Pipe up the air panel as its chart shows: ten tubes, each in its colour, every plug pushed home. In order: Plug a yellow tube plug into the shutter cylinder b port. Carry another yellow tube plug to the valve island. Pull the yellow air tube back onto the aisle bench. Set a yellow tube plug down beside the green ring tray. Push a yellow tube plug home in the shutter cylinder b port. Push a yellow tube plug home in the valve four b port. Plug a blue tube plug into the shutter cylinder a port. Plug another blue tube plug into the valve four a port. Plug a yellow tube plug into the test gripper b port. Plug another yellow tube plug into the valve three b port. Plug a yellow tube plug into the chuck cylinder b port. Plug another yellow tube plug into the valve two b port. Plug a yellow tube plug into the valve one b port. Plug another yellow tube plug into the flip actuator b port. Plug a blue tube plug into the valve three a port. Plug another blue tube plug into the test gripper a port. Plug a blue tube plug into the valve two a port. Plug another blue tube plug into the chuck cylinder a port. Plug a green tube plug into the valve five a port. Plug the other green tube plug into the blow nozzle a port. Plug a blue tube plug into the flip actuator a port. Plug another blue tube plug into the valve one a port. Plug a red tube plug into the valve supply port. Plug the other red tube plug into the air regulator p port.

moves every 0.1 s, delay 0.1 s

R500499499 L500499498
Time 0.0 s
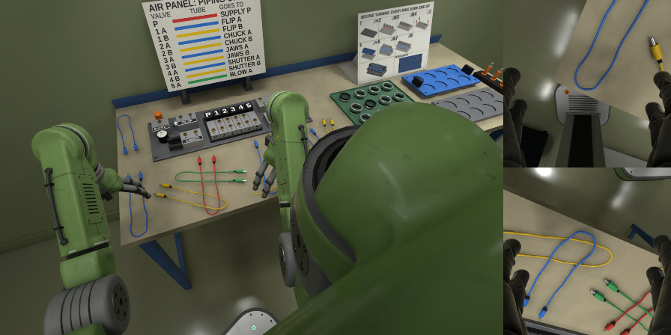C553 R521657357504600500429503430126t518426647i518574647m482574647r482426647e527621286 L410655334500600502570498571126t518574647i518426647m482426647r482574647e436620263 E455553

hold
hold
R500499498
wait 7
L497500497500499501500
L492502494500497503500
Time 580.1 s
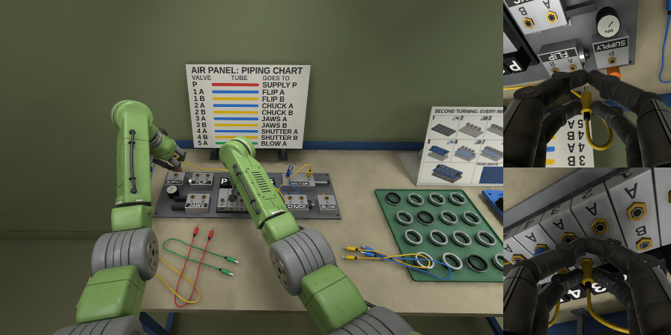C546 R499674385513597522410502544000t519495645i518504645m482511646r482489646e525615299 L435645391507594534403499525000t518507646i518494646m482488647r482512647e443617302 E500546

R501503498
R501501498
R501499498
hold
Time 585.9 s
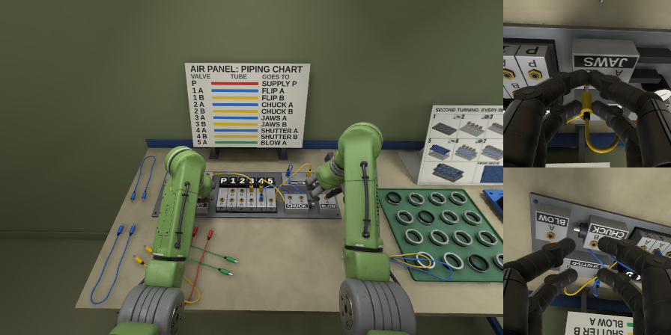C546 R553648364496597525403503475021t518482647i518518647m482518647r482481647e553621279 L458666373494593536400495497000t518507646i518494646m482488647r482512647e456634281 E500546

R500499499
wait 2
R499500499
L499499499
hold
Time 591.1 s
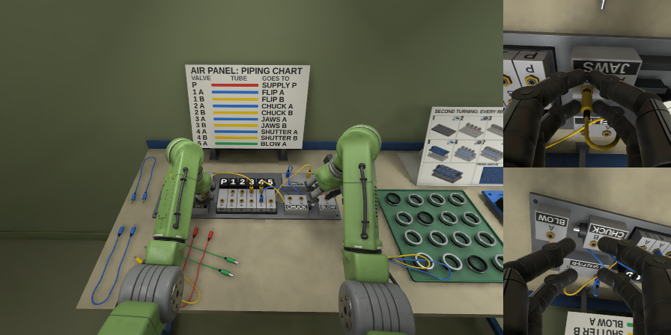C546 R553649364496597525403503475021t518482647i518518647m482518647r482481647e553622279 L457670375497598521400498498000t518507647i518492647m482487647r482513648e455628289 E500546

L500503499t500494499i500506499
L500504498t500494499i500508499
L499504498t500492496i500512494m500510496r500489496
L500505499t500483490i500525485m500523489r500475488
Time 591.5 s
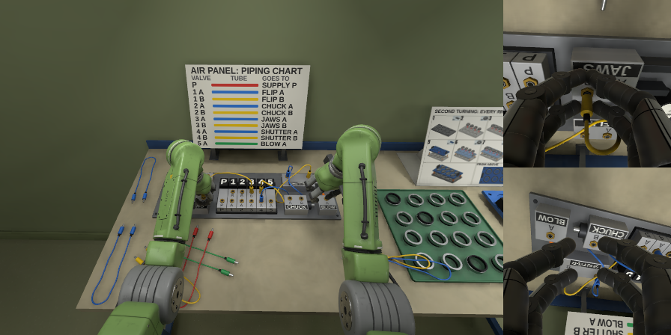C546 R553649364496597525403503475021t518482647i518518647m482518647r482481647e553622279 L457671374497598521400498498000t518505648i518493649m482487647r482513647e455629289 E500546

L500505499t500474483i500537474m500535479r500464479
L500506499t500472482i500539472m500537477r500463477
L500507499r500463477
L500508499
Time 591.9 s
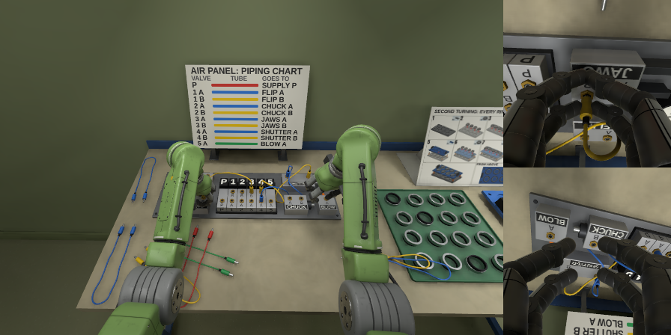C546 R553649365496597525403503475021t518482647i518518647m482518647r482481647e553622279 L457673375497598522400498498000t518503647i518494647m482489646r482511646e455629289 E500546

L500509498
hold
hold
L499510499496500499500
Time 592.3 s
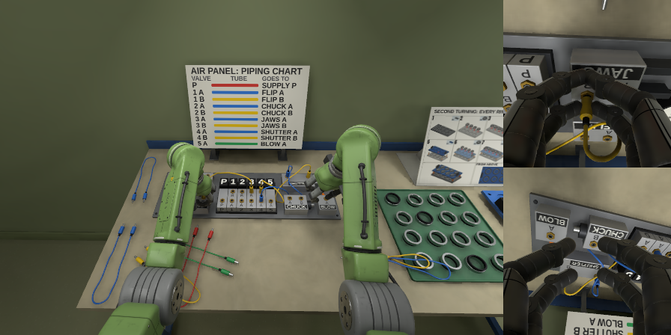C545 R553649365496597525403503475021t518482647i518518647m482518647r482481647e553622280 L457673376497597522400498498000t518503647i518494647m482489646r482511646e455630289 E500546

L499511499494500499500
L500512499493501500500
L500513499493501500500
L500513498494500500500
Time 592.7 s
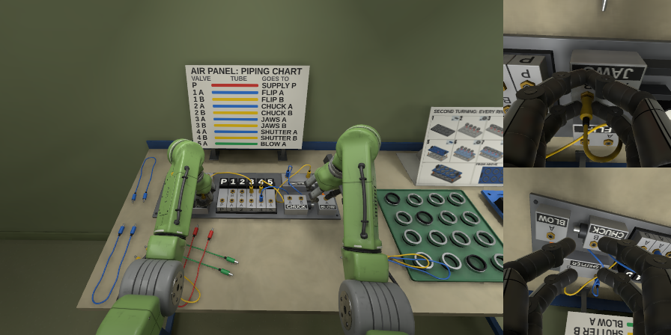C545 R553649365496597525403503475021t518482647i518518647m482518647r482481647e553622280 L457673376498599517400498499000t518503647i518494647m482489645r482511646e455628292 E500546

hold
hold
hold
L499512496
L499513495
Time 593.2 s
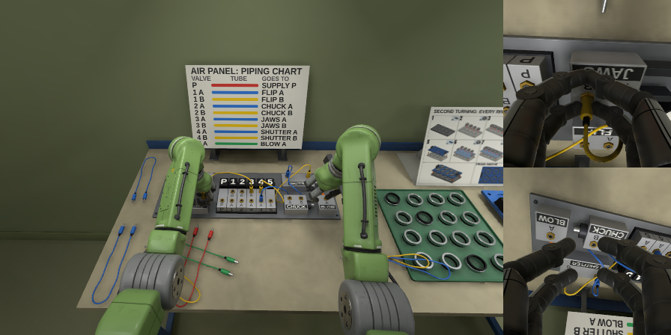C545 R553649365496597525403503475021t518482647i518518647m482518647r482481647e553622280 L457673376498599514400498498000t518503647i518494647m482489645r482511646e455626295 E500546

L499513495
L499513495
hold
hold
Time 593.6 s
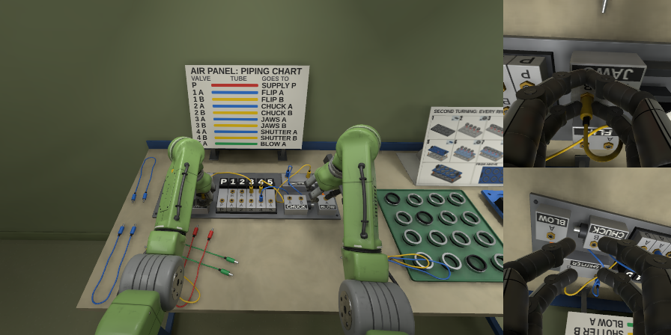C545 R553649365496597525403503475021t518482647i518518647m482518647r482481647e553622280 L457673376498599514400498498000t518503647i518494647m482489645r482511646e455626294 E500546

L499511496
L499509496
L499506496
L499504497
